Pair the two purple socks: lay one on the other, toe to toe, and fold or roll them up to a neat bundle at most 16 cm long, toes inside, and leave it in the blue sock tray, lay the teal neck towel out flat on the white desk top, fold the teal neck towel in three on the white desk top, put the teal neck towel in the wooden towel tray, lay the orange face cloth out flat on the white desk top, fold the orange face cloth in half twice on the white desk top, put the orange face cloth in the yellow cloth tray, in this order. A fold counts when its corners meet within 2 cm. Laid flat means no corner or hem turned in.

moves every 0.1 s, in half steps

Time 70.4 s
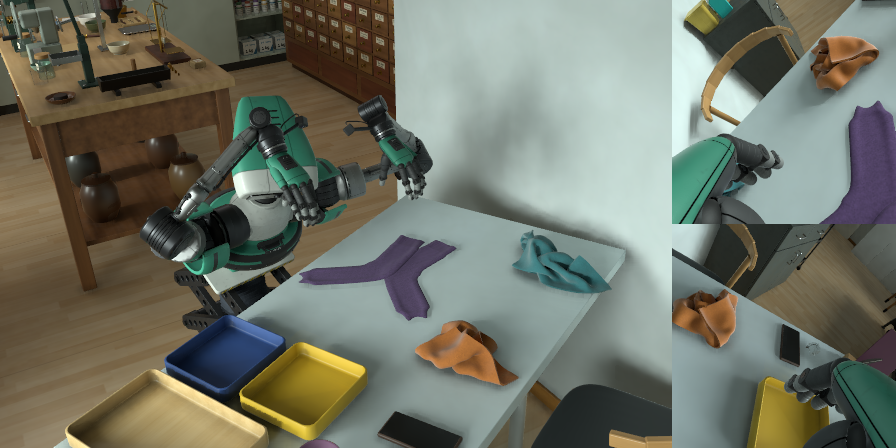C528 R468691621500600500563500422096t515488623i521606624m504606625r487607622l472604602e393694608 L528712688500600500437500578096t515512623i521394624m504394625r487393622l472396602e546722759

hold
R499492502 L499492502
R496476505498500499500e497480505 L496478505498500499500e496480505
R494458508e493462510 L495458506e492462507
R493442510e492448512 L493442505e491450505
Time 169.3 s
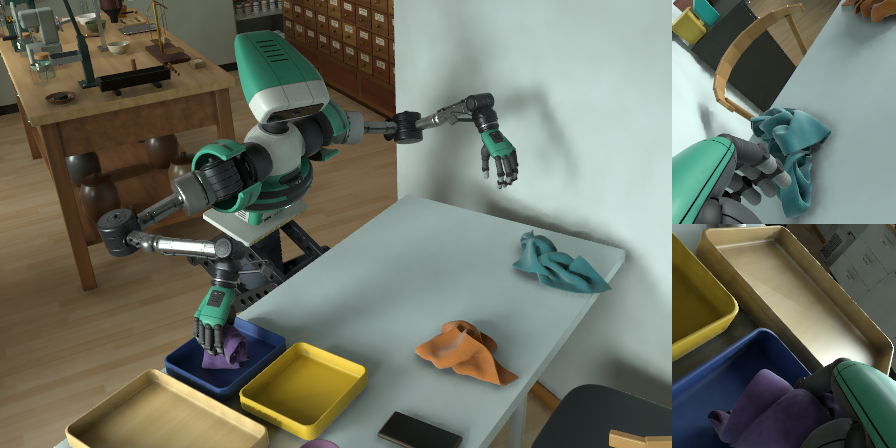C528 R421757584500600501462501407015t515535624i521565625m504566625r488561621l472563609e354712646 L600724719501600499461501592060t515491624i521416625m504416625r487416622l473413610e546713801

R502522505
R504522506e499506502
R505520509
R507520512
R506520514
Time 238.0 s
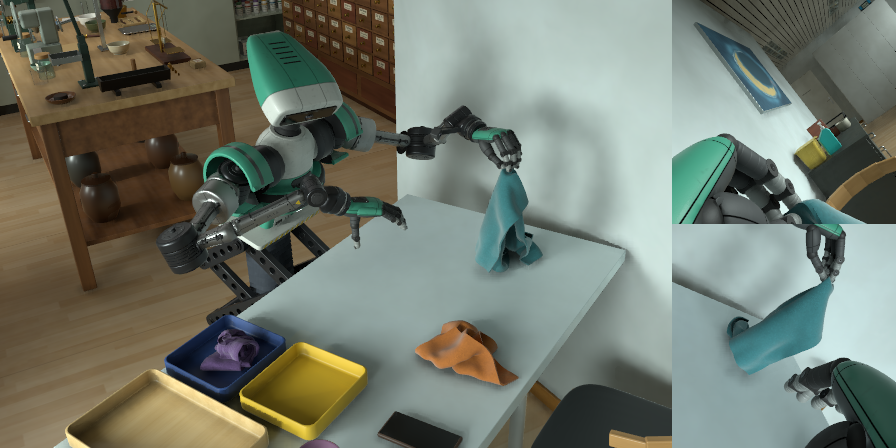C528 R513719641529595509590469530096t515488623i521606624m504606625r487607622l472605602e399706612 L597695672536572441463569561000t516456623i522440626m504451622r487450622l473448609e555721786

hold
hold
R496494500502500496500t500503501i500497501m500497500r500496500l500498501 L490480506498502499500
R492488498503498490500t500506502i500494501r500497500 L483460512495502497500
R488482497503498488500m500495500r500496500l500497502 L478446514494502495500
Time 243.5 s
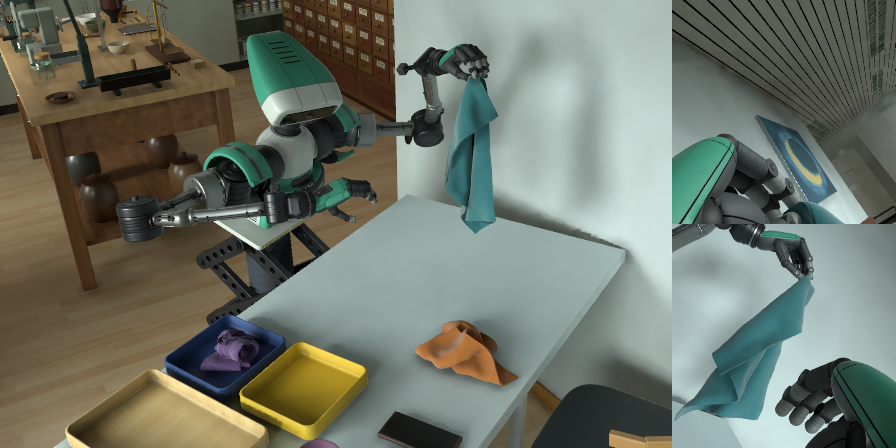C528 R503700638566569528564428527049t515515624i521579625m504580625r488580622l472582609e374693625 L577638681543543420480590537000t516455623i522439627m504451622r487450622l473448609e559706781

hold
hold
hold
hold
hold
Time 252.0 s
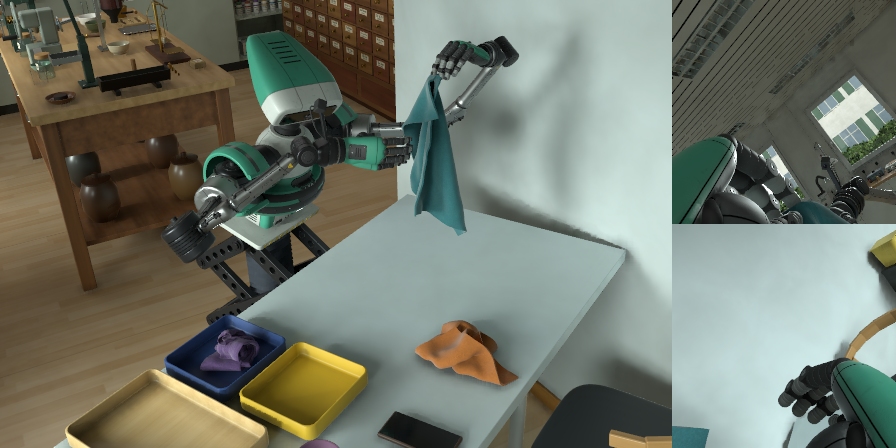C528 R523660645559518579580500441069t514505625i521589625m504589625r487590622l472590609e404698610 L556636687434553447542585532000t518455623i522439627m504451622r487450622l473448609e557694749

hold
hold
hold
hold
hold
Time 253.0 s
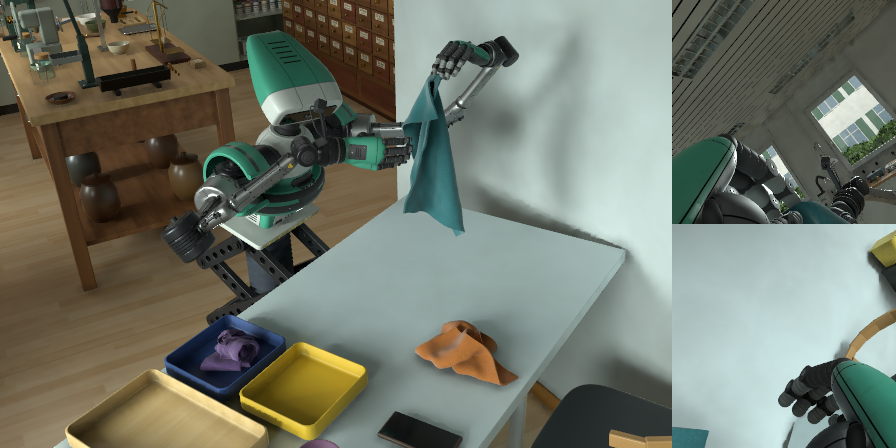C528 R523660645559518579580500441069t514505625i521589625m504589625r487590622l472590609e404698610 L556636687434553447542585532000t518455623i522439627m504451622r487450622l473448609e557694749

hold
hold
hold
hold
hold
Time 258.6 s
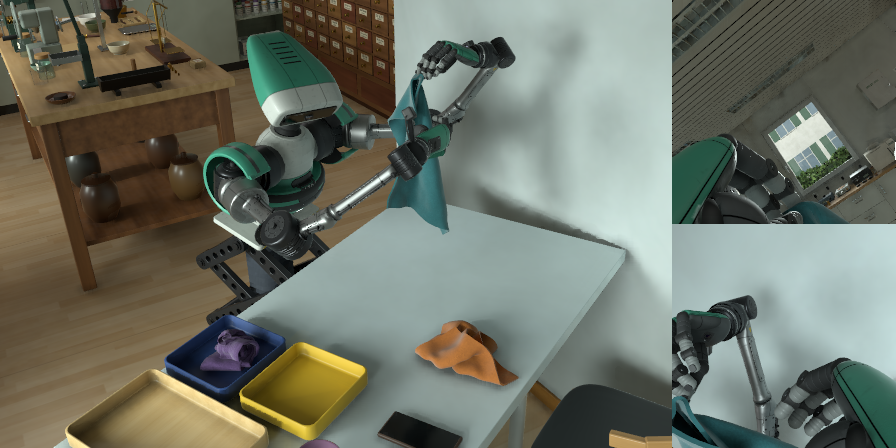C528 R544659665481503598598500519044t515518624i521576625m504576625r488577622l473579609e459706619 L548637694424556465550583524000t518455623i522439627m504451622r487450622l473448609e556694746

L499500502
R497498501
hold
hold
hold
hold
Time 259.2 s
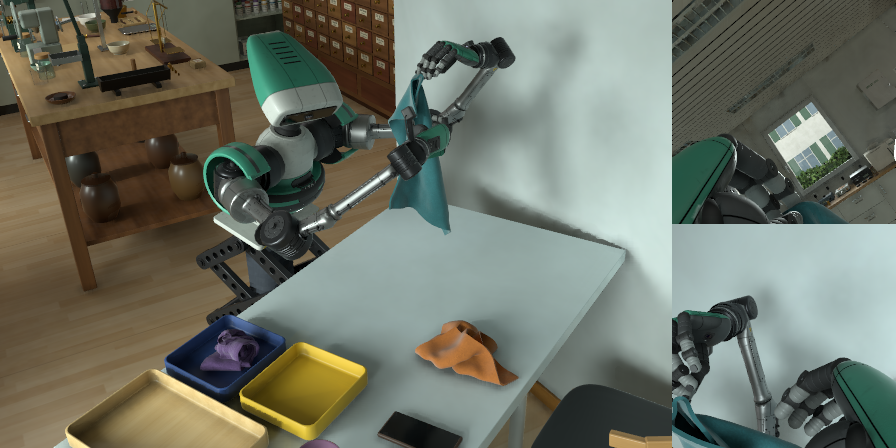C528 R544658665481503598598500519044t515518624i521576625m504576625r488577622l473579609e459706619 L548637694424556465550583524000t518455623i522439627m504451622r487450622l473448609e556694746

hold
hold
hold
hold
hold
hold
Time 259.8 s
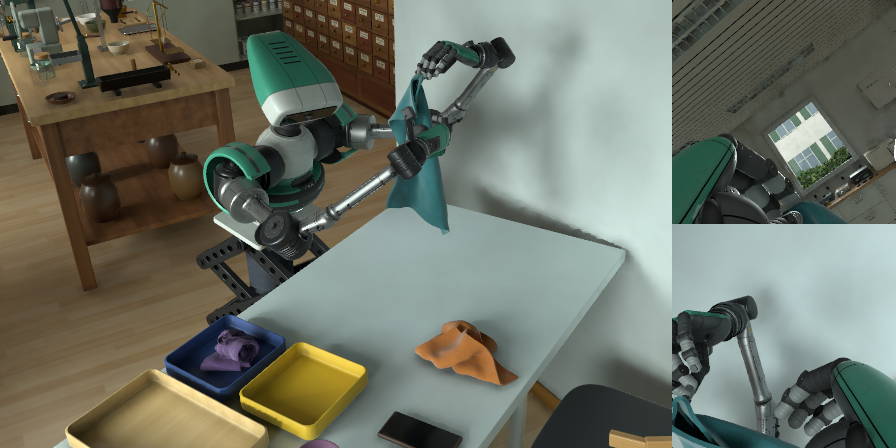C528 R544658665481503598598500519044t515518624i521576625m504576625r488577622l473579609e459706619 L548637694424556465550583524000t518455623i522439627m504451622r487450622l473448609e556694746

hold
hold
hold
hold
hold
hold
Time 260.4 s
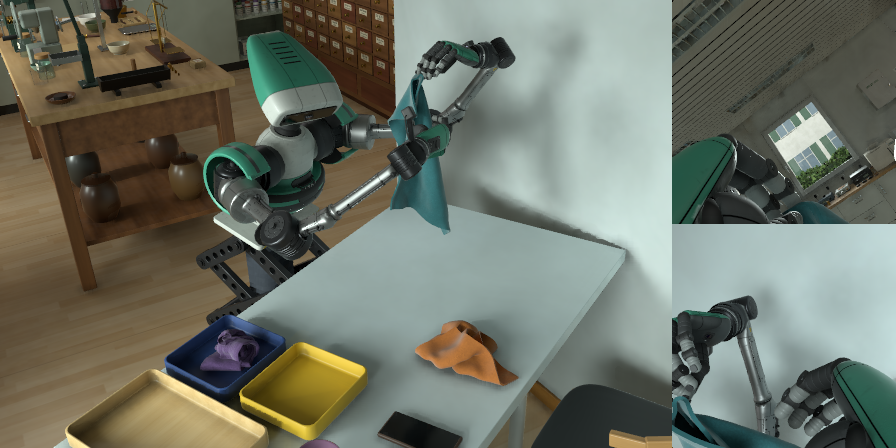C528 R544658665481503598598500519044t515518624i521576625m504576625r488577622l473579609e459706619 L548637694424556465550583524000t518455623i522439627m504451622r487450622l473448609e556694746

R496498518i500499500m500499500r500499500l500499500
R491496536500498500500i500501500m499500500r500498500l500498500
R491496547498496499500t500505500i500498500m500499500
R490496544t500502500m500498500
R492496540500496500500t500504500m500499500
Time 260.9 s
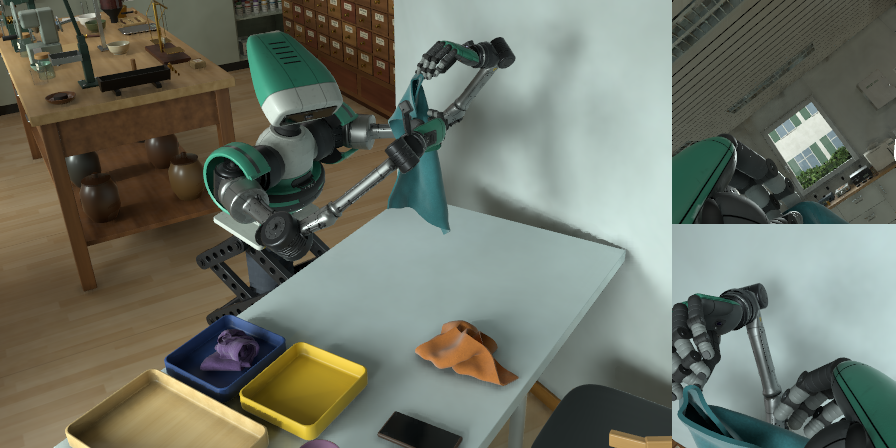C528 R542658674479504598598500521040t515520624i521575625m504575625r488576622l472577609e459706619 L548637694424556465550583524000t518455623i522439627m504451622r487450622l473448609e556694746

R491496536t499500500i500499500m500498500r500499500l500499500
R493498532500496500500t500503500i500499500m500499500
R492498530t500499500i500498500m500498500r500498500l500498500
R493498528500496500500t501504500m500499500
R492498525t500499500m500499500r500498500l500498500
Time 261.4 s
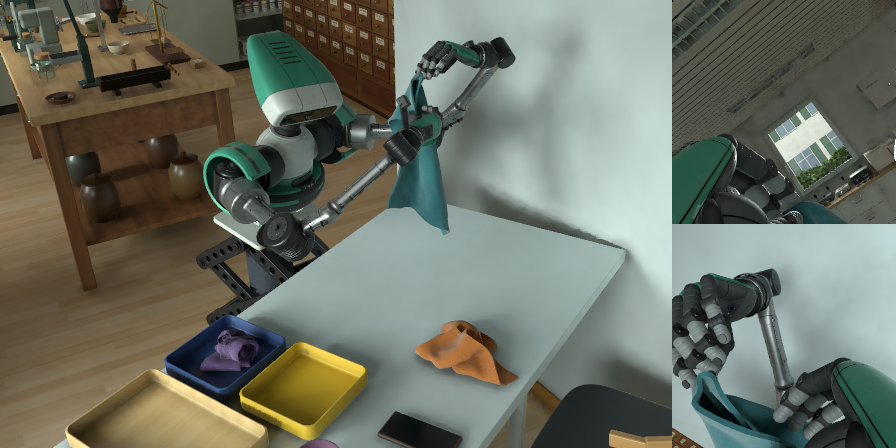C528 R540657682476503597597500524035t515522624i521573625m504573625r488574622l472576609e460707620 L548637694424556465550583524000t518455623i522439627m504451622r487450622l473448609e556694746

R494498522500498500500t500504500
R495498520500498500500t500499500i500499500m500498500r500498500
R496498518t500504499m500499500l500499500
R497498514500498500500t500499500m500499500
R498498508
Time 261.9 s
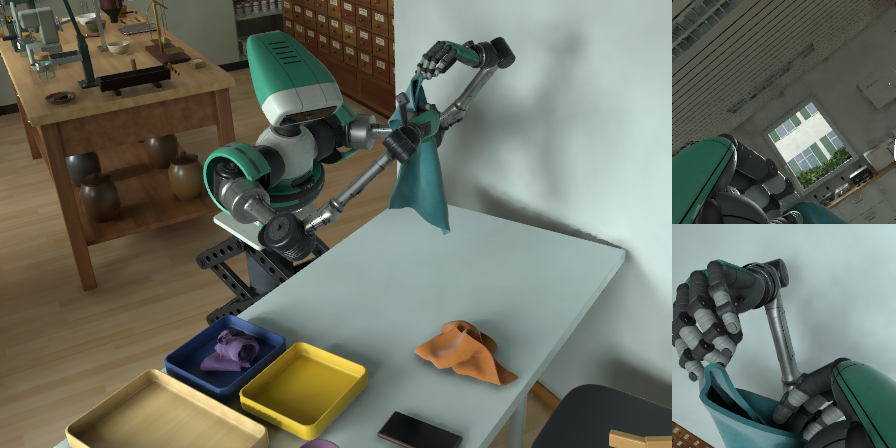C528 R539657686475503597597500525032t515524624i521572625m504572625r488572622l472574609e461707621 L548637694424556465550583524000t518455623i522439627m504451622r487450622l473448609e556694746

R498498504
hold
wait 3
Rt500505500i500496500m500495500r500494500l500495500
hold
Ri500496500l500495500
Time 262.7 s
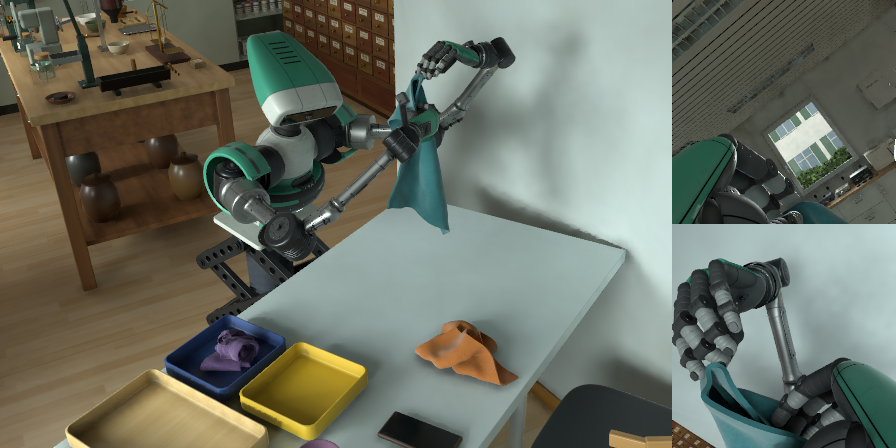C528 R539657686475503597597500525026t515527624i521568625m504567625r488566622l472570609e461707621 L548637694424556465550583524000t518455623i522439627m504451622r487450622l473448609e556694746

Rt500501500i500501500m499500500
Rt500506499i500497500m500499500
Rt500501500i500499500
Rt500504499i500498500
Rt501509498i500495499m500497499r500496500l500495500
Rt500503500i500496500m500496500r500495500
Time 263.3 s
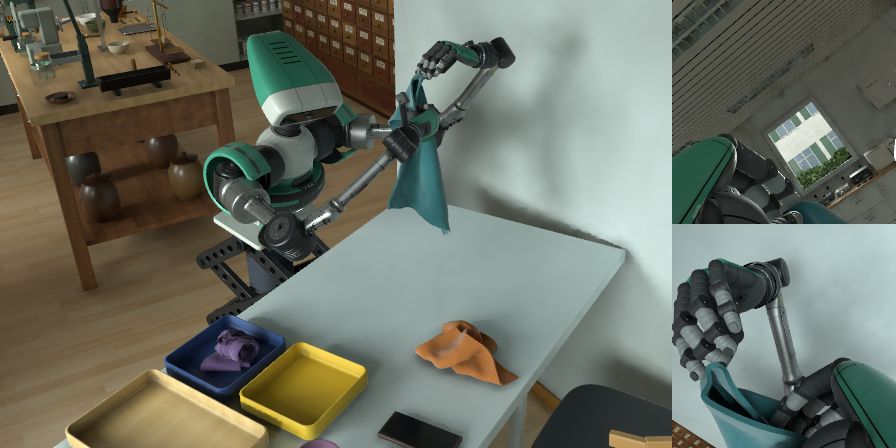C528 R539657686475503597597500525019t515532623i521566625m504566625r488565622l472567609e461707621 L548637694424556465550583524000t518455623i522439627m504451622r487450622l473448609e556694746

Ri500496500m500496500l500495500
Rt499498502i500497501m500496501
Rt500502500i500499500m500499500r500497500l500497500
Rt501513496i500493498m500497499r500497500l500496500
Rt502522492i500488496m500494498r500495500l501495500
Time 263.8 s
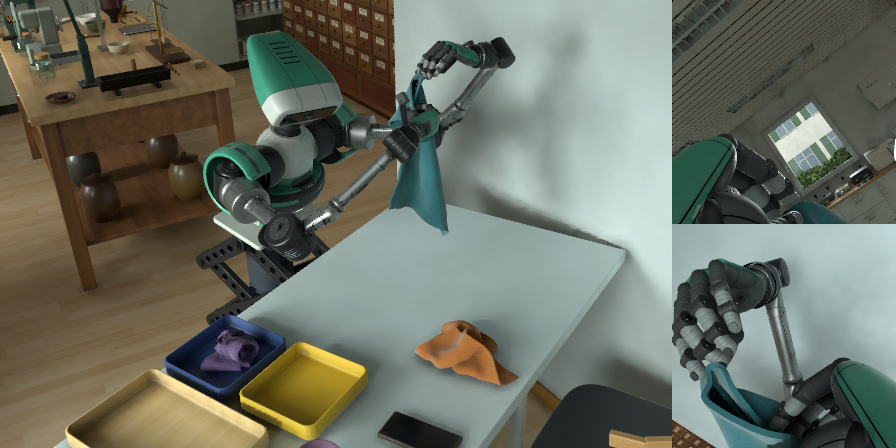C528 R539657686475503597597500525009t516537624i521560625m504561625r488559622l472561609e461707621 L548637694424556465550583524000t518455623i522439627m504451622r487450622l473448609e556694746

Rt502522491i500488496m500493498
hold
Rt502519492i499489496l500499500
Rm500495498r500499500
Ri499488496l500499500
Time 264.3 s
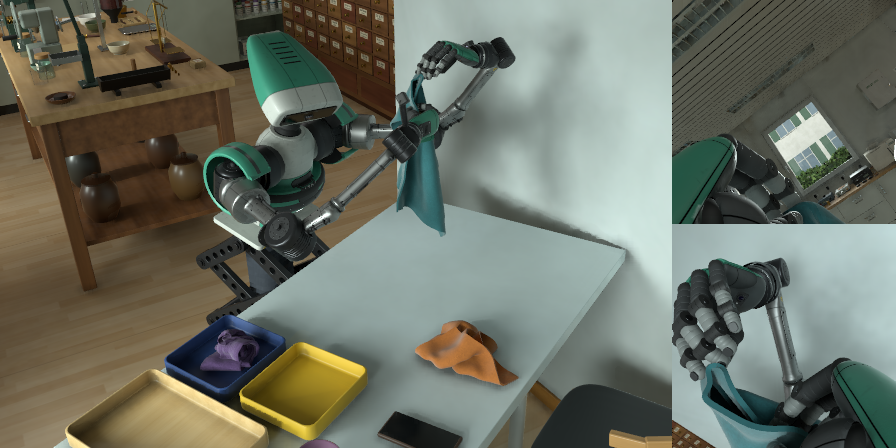C528 R539657686475503597597500525002t516541623i521559625m504558624r488555622l473557609e461707621 L548637694424556465550583524000t518455623i522439627m504451622r487450622l473448609e556694746

Rt502519492r500499500
Rm501494498r500499500l500499500
Rt502520491i499487495l500499500
Rr500499500l500499500
hold
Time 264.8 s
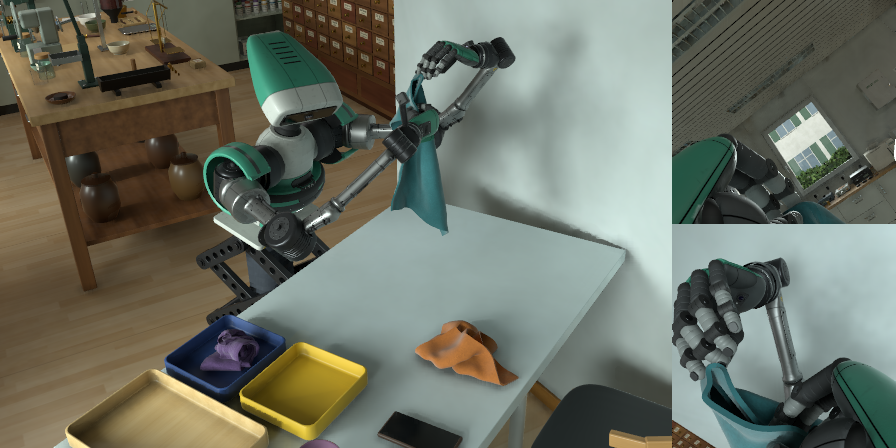C528 R539657686475503597597500525001t516541623i522558625m505557625r488554622l473556609e461707621 L548637694424556465550583524000t518455623i522439627m504451622r487450622l473448609e556694746

hold
hold
hold
hold
hold
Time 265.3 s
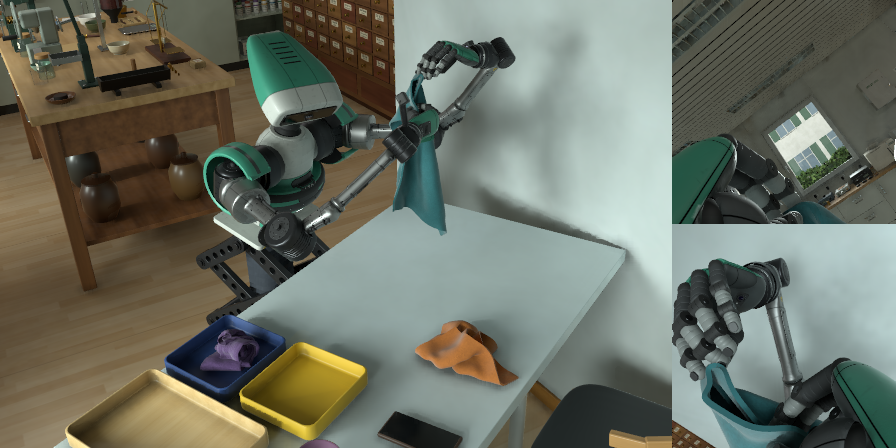C528 R539657686475503597597500525001t516541623i522558625m505557625r488554622l473555609e461707621 L548637694424556465550583524000t518455623i522439627m504451622r487450622l473448609e556694746

hold
Rr500499500
hold
hold
hold
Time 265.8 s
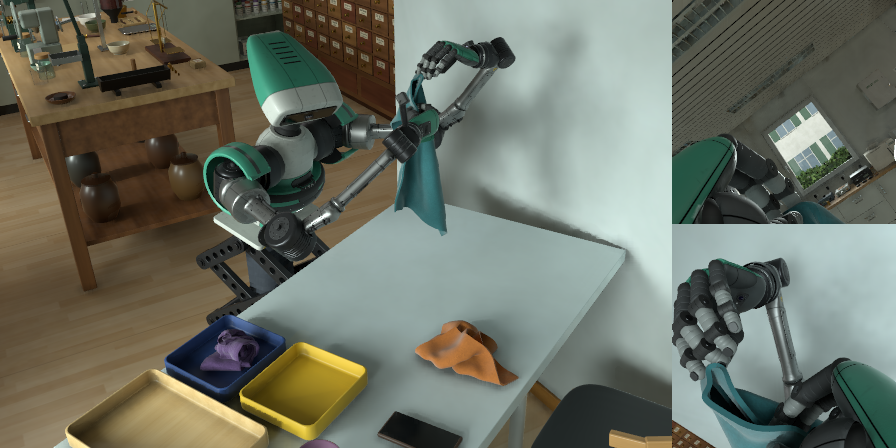C528 R539657686475503597597500525001t516541623i522558625m505557625r488553622l473555609e461707621 L548637694424556465550583524000t518455623i522439627m504451622r487450622l473448609e556694746

hold
hold
hold
hold
hold
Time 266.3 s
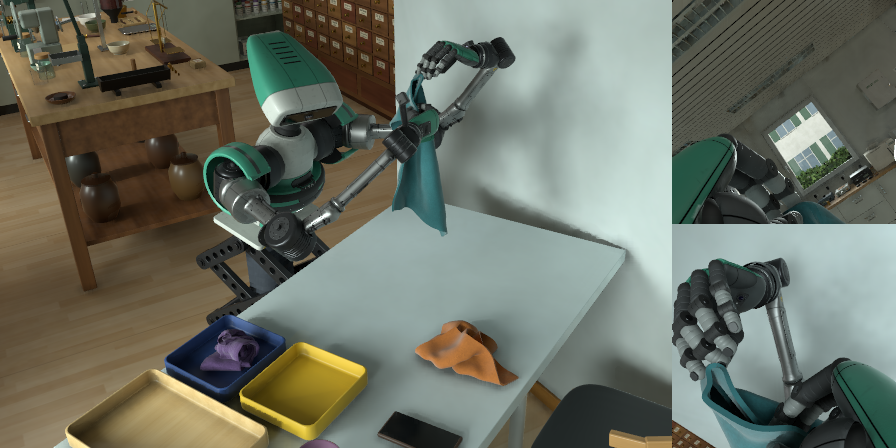C528 R539657686475503597597500525001t516541623i522558625m505557625r488553622l473555609e461707621 L548637694424556465550583524000t518455623i522439627m504451622r487450622l473448609e556694746

hold
hold
Lt500481491l500499500
Lt499489495i498514495m500496501r500497500l499496501
Lt498504500i499505498m500490503r500492500l499492500
Lt497513502i499499499m500487503r500490500l500490500
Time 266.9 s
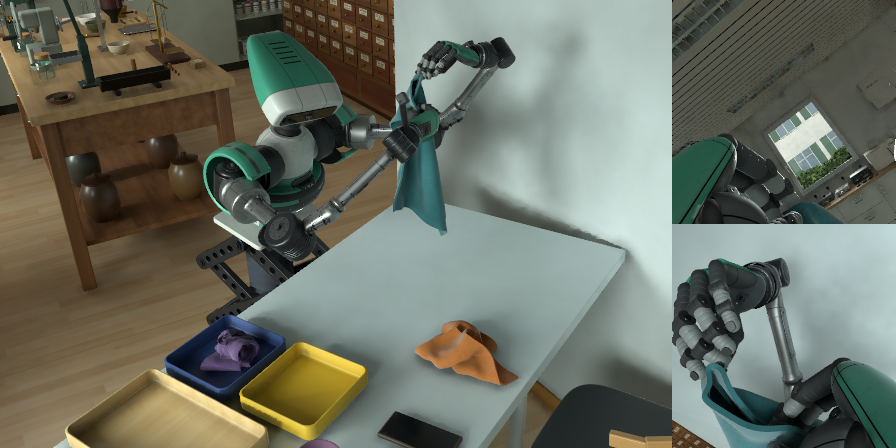C528 R539657686475503597597500525001t516541623i522558625m505557625r488553622l473555609e461707621 L548637694424556465550583524000t517456623i521439627m504448623r487447622l472445610e556694746

Lt497514502m500488503r500490500
Lt499512501i499497499m499491501l501494500
Lt500506500
Lt500501500i500499500m499500500l500498500
Lt500501500i500497500m500498500r500497500l500496500
